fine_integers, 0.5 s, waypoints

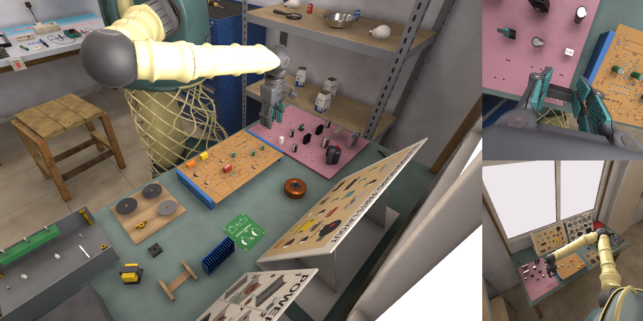R 559 -355 84, 1 1 -100, -55 -84 -1, 45. Base. Camera 644 -1177 629, -18 71 -68, 97 24 0
55917,-35473,8440,-30000,8984,-76,4489,0,0,0

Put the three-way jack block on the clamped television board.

48147,-41597,8283,-30100,8886,-39,3810,0,5,-3
